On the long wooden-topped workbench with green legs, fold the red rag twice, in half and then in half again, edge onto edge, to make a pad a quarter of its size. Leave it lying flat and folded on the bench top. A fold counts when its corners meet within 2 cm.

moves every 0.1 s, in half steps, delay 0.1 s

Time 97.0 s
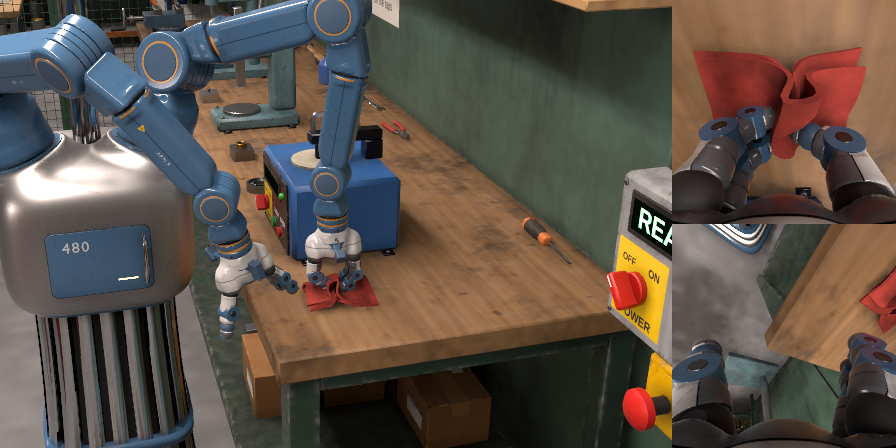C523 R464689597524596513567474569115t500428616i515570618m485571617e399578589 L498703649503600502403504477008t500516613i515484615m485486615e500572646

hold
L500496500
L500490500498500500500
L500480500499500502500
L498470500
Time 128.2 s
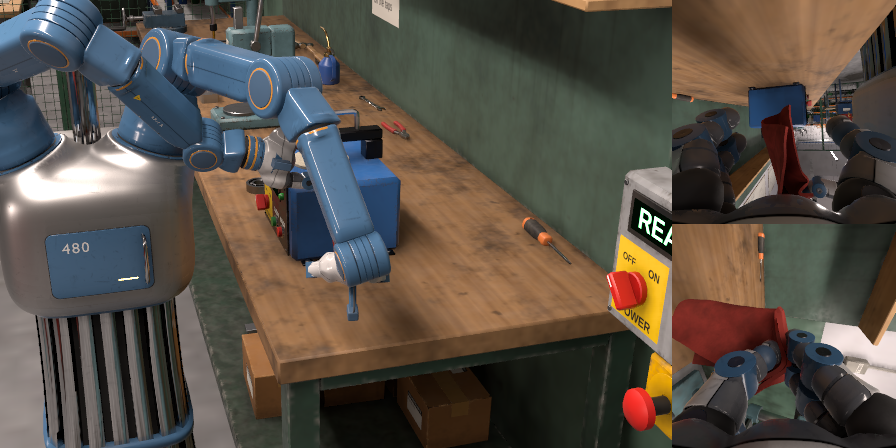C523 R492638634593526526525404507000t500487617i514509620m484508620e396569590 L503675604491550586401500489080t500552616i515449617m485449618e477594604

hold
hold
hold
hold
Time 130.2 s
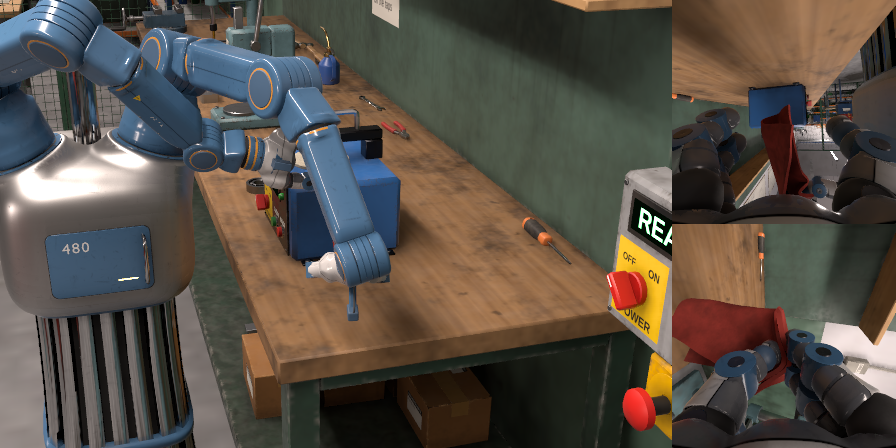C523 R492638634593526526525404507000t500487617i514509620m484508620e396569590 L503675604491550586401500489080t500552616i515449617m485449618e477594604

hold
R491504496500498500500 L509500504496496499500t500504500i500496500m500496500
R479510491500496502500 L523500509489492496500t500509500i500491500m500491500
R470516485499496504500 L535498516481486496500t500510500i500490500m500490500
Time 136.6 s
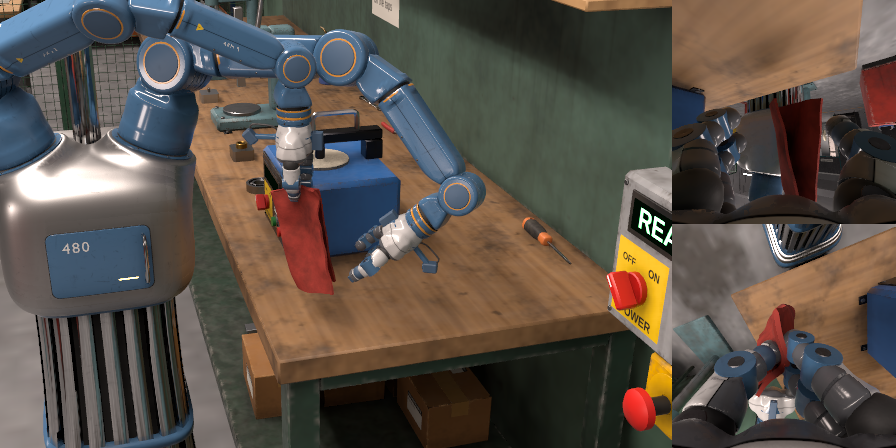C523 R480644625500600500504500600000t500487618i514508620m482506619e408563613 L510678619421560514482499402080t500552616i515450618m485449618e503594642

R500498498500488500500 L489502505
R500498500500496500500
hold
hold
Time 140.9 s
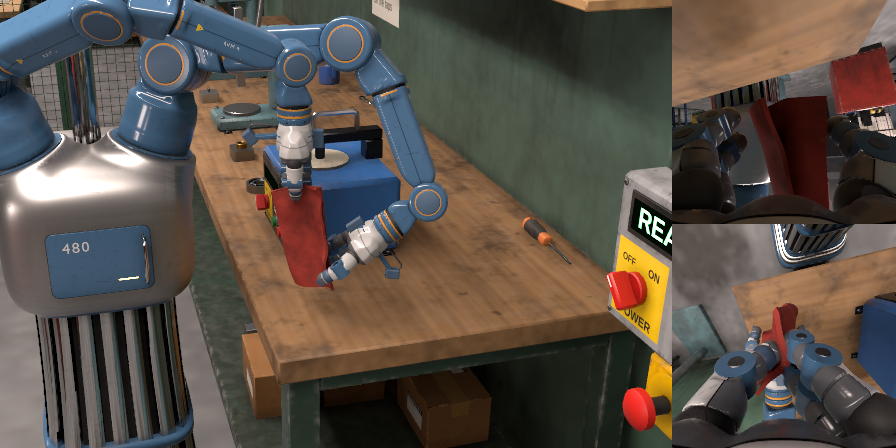C523 R480643624500600500499500600000t500487618i514508620m482506619e408563612 L495682622418556495500490401076t500550616i515451618m485451618e505587651

Lt500496500m500504500
Lt500496500i500505500m500505500
Lt500496500i500505500m500505500
Lt500495500i500505500m500505500
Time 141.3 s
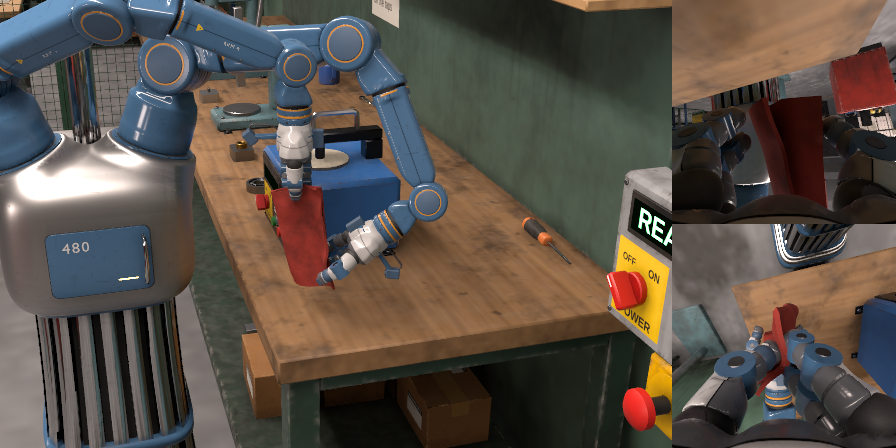C523 R480643624500600500499500600000t500487618i514508620m482506619e408563612 L495682622418556495500490401067t500546616i515456618m485456618e505587651

Lt500495500i500505500m500505500
Lt500495500i500505500m500505500
Lt500495500i500505500m500505500
Lt500495500i500505500m500505500
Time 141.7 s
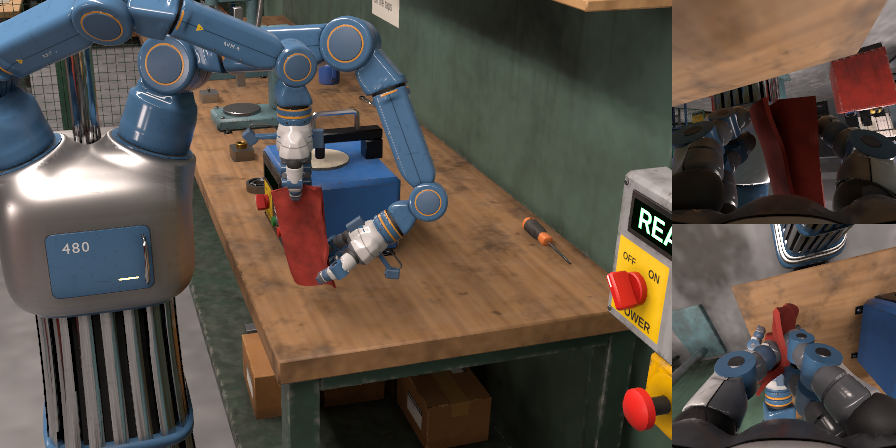C523 R480643624500600500499500600000t500487618i514508620m482506619e408563612 L495682622418556495500490401057t500541616i515461618m485461618e505587651

Lt500495500i500506500m500505500
Lt500494500i500506500m500506500
Lt500494500i500506500m500506500
Lt500494500i500506500m500506500
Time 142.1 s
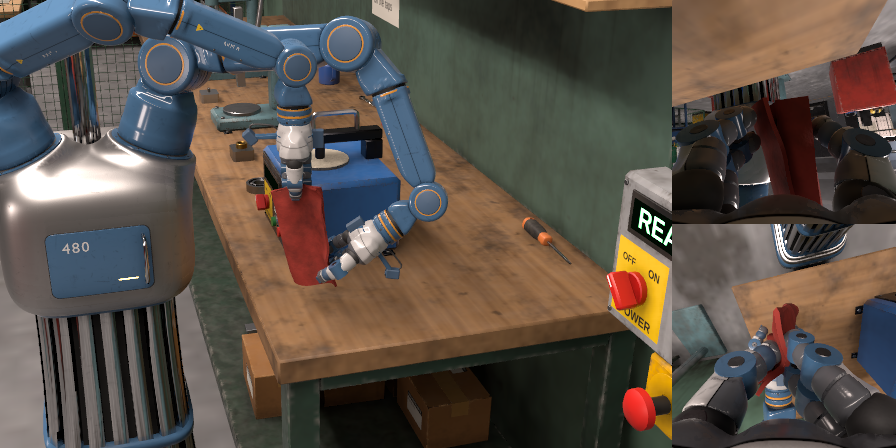C523 R480643624500600500499500600000t500487618i514508620m482506619e408563612 L495682622418556495500490401046t500535616i515467618m485466618e505587651

Lt500494500i500506500m500506500
Lt500494500i500506500m500506500
Lt500494500i500506500m500506500
Lt500494500i500506500m500506500
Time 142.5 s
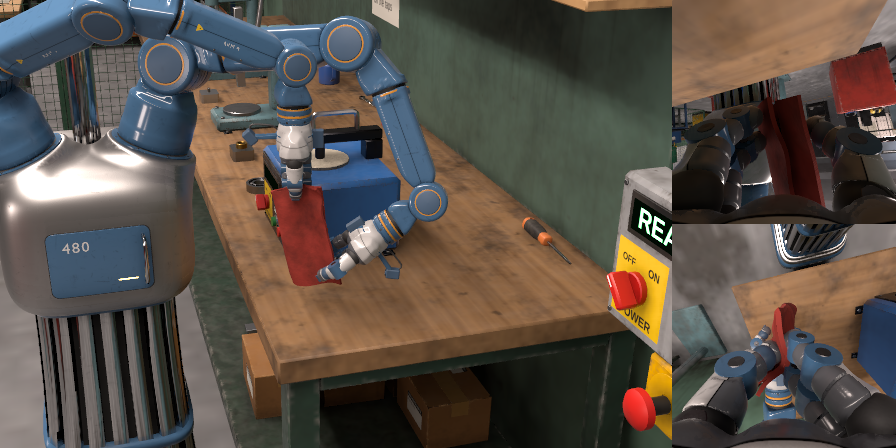C523 R480643624500600500499500600000t500487618i514508620m482506619e408563612 L495682622418556495500490401033t500528616i515473618m485472618e505587651

Lt500494500i500506500m500506500
Lt500494500i500506500m500506500
Lt500494499i500506499m500506499
Lt500494499i500506499m500506499
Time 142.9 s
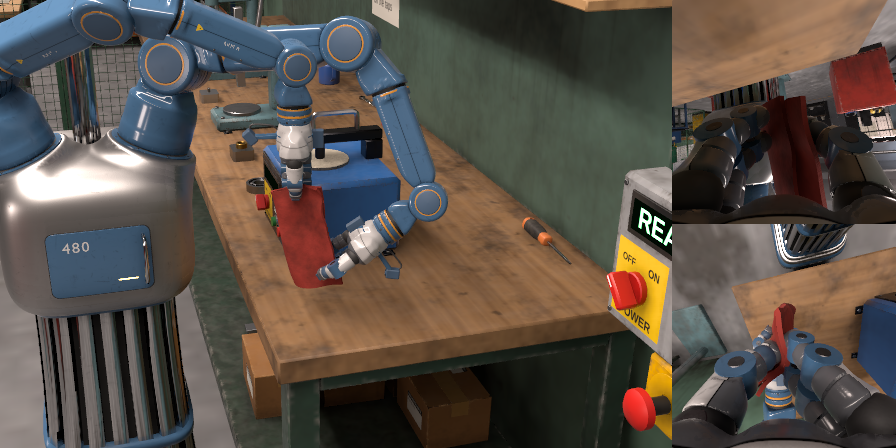C523 R480643624500600500499500600000t500487618i514508620m482506619e408563612 L495682622418556495500490401021t500522616i515479618m485478618e505587651

Lt500494499i500506499m500506499
Lt500495500i500505500m500505500
Lt500496500i500505500m500505500
Lt500496500i500506502m500505500
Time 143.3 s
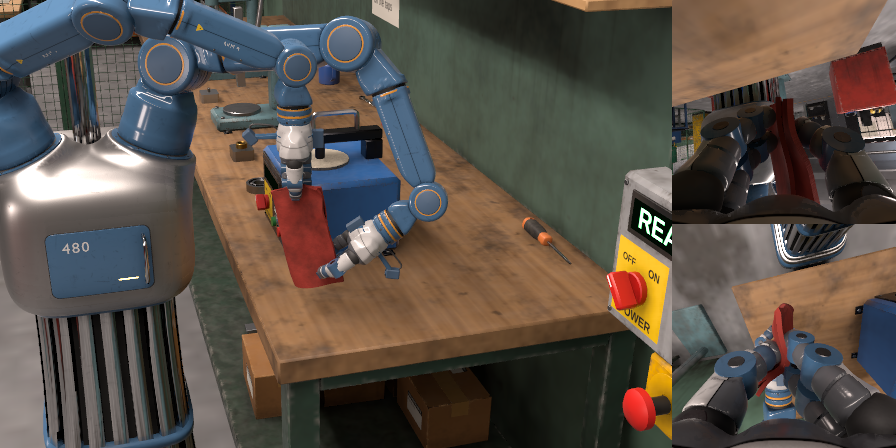C523 R480643624500600500499500600000t500487618i514508620m482506619e408563612 L495682622418556495500490401010t500516616i515484618m485484618e505587651

Lt500495500i500507502m500507502
Lt500495500i500508501m500507502
Lt500495500m500507501
Lt500494500i500507498m500507499
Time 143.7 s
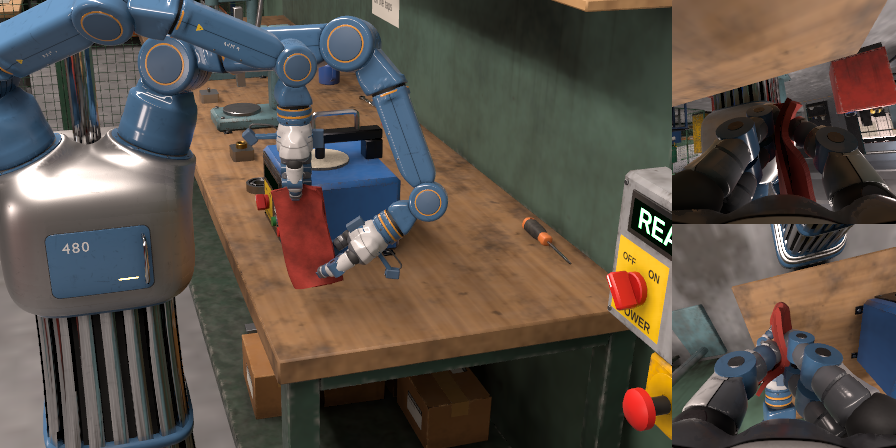C523 R480643624500600500499500600000t500487618i514508620m482506619e408563612 L495682622418556495500490401004t500514617i515488621m485488621e505587651

Lt500498498m500507497
Lt500496498i500502499m500504499
Lt500491495i500507497m500507497
Lt500486492i500510495m500510495
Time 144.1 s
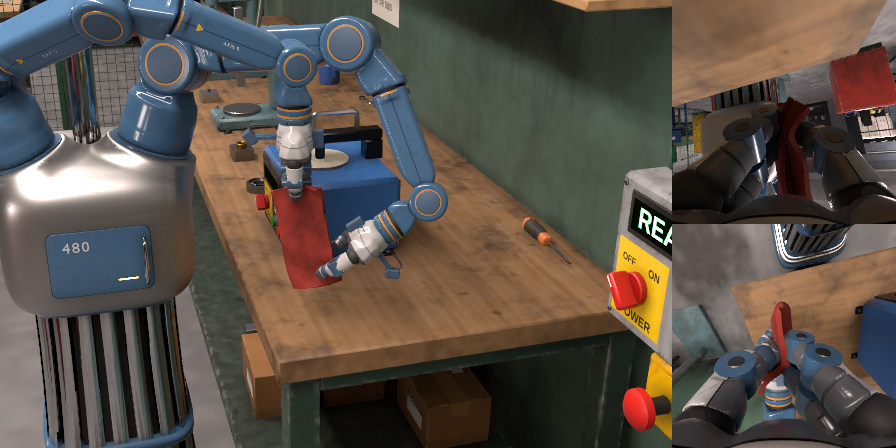C523 R480643624500600500499500600000t500487618i514508620m482506619e408563612 L495682622418556495500490401003t500514618i516489621m485488621e505587651

Lt500484491i499512494m500513494
hold
Lt500485491
Lm500512494
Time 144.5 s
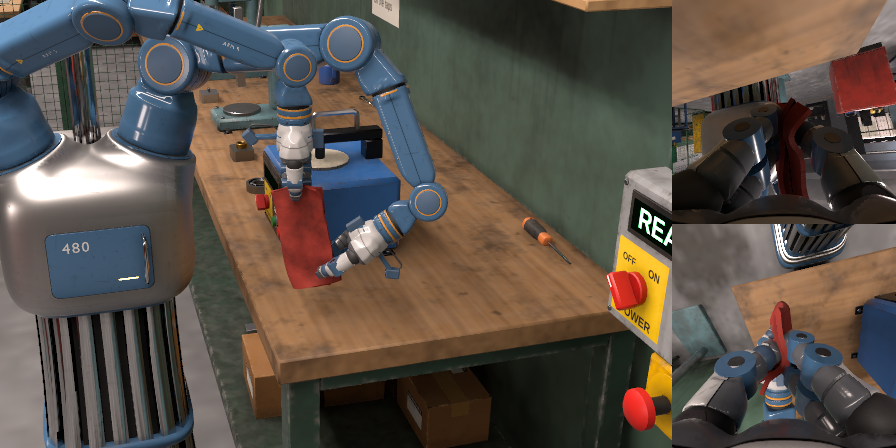C523 R480643624500600500499500600000t500487618i514508620m482506619e408563612 L495682622418556495500490401001t500513618i516489621m485490621e505587651

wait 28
R500502502 L500502498496504499500
R503506503500504500500 L499506496491508496500
R505512505500506500500 L499510494486512495500
R506514507500508500500 L498512492483514496500
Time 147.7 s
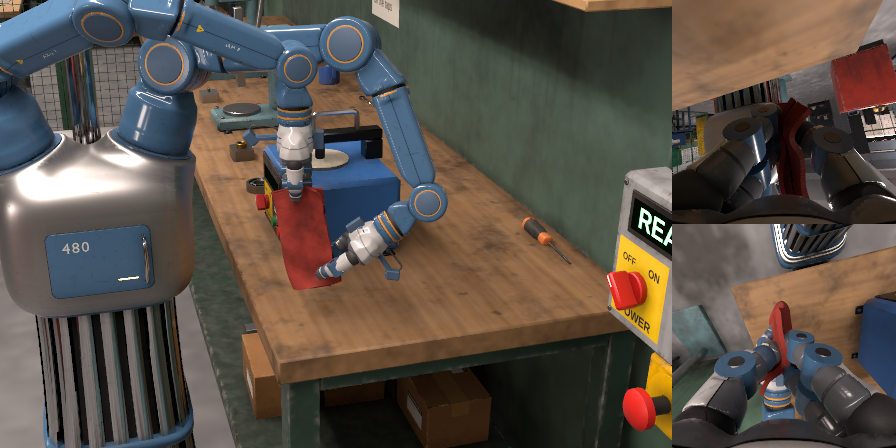C523 R481644625500600500500500600000t500487618i514508620m482506619e409564613 L495683622418558495495485401001t500513618i516489621m485490621e505588651

R506516507500510500500 L498514492483516496500
R506516509498508500500 L499514494482518494500e503512505
R507518511498508500500 L499512496482518494500e502506508
R510518514500508498500 L501512498482516494500
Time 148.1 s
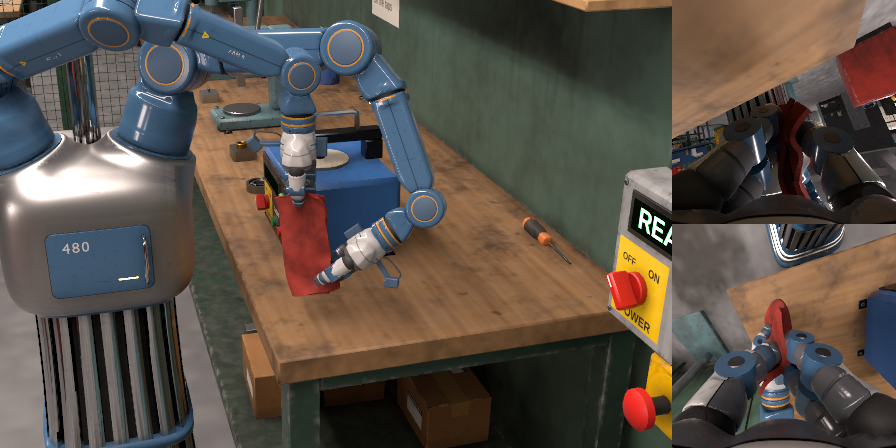C523 R482648626500600500507500600000t500487618i514508620m483506619e411567615 L494686620420560498482472406001t500513618i515489621m485490621e505590651

R510518514500508498500 L500512498483516496500
R507518513500510500500 L500512498483516496500
R508518515500510500500 L500510500480518494500
R510520516500510500500 L500510502479518497500
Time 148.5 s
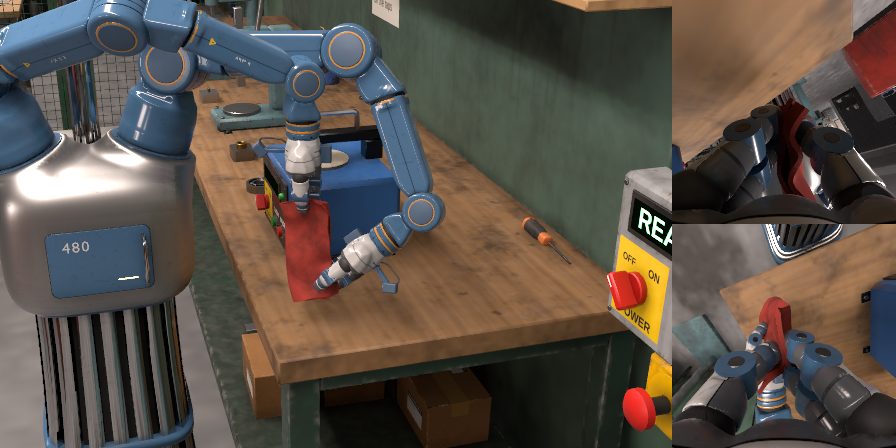C523 R484652629500600500514500599000t500487618i514508620m483507619e414570618 L495689620422563499469461413001t500513618i514489621m485490621e505591651

R510520518500510500500 L499510504479520497500
R511520520500510500500 L499510504479520497500
R511522522500510500500 L499508504479520499500
R512522524500510500500 L499508506479520499500
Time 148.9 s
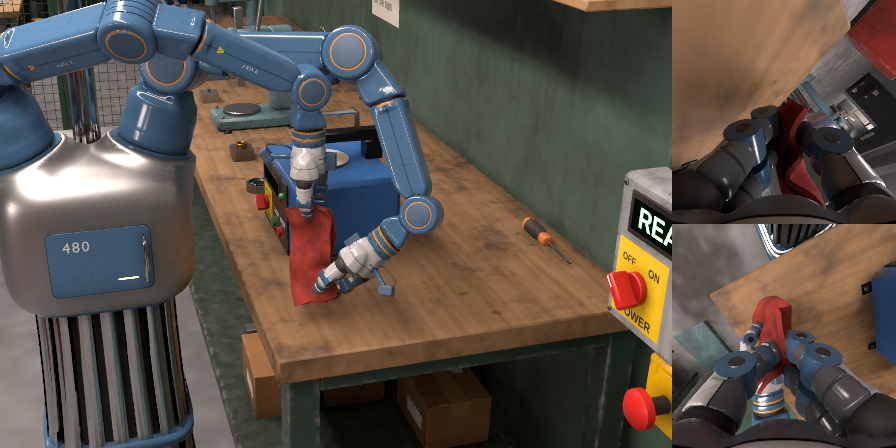C523 R487657633500600500521500598000t500487618i514508620m483507619e417574622 L494691620424564501456449426001t500513618i514489621m484490621e506593653

R512522526500512498500 L500508508479522499500
R512522524500512498500 L498508511479522499500
R509524522500510500500 L498510511477520499500
R509526522502508500500 L500510510478518501500
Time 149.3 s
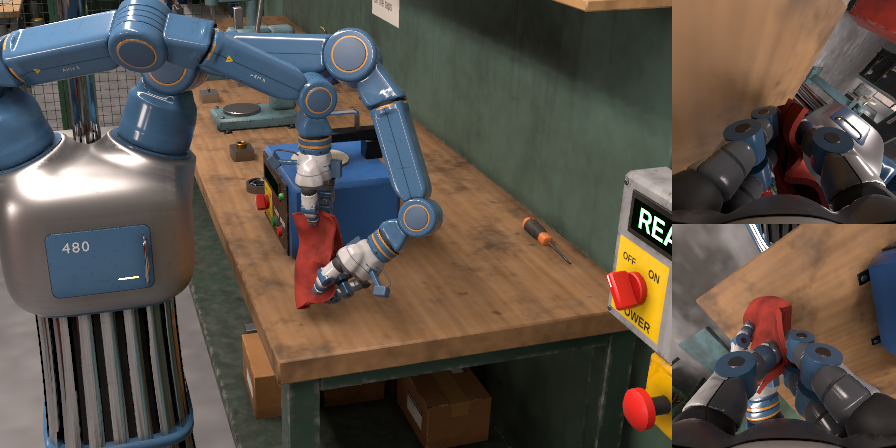C523 R489662638500600500530500595000t500487618i514508620m483507619e419579626 L494693622424565503445438444001t500513618i513489621m484490621e506595655

R511526520504508499500 L500510510480516501500
R509526520504508499500 L499510513480516501500
R509526520501508498500 L499512515480516503500
R509528520501508498500 L499512515478516503500
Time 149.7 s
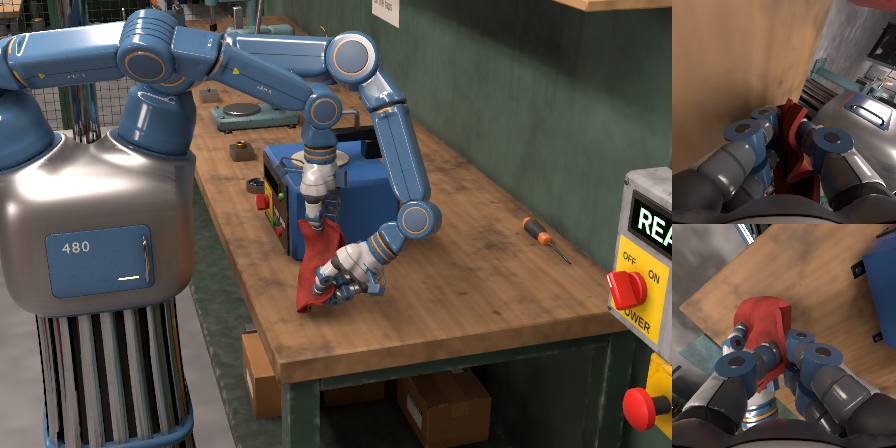C523 R491668643500600502536498593000t500487618i515508620m483507619e421585630 L494696625424565502440430462001t500513618i513489621m484490621e507597658

R509530519503508497500 L499510515478516501500
R510528514503506497500 L499510515480516501500
R507528513504506499500 L497510513482514502500
R507526513504506499500 L497508513484512504500
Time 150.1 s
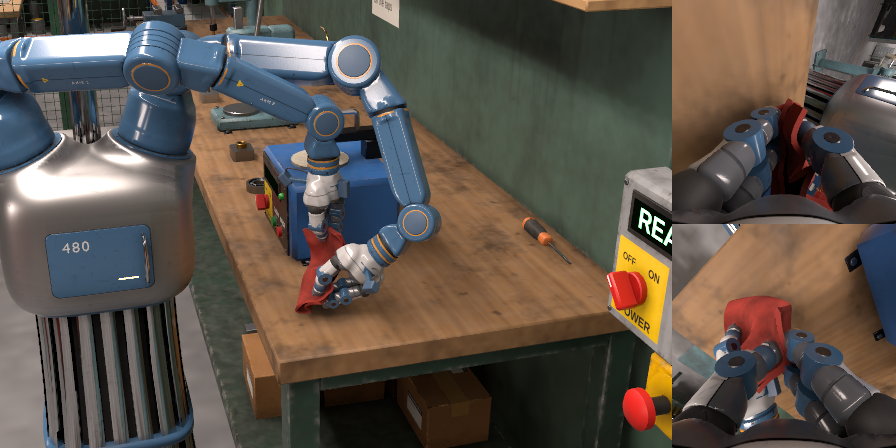C523 R494674647502600504540495591000t500487618i515508620m483507619e422591632 L494698628423564501437425481001t500513618i513489621m483490620e507600661

R505526511503504497500 L498506511486510503500
R504528509503504497500 L500506510488508501500
R503526505503504497500 L500506508490508500500
R504526507504504499500 L497506507490508502500
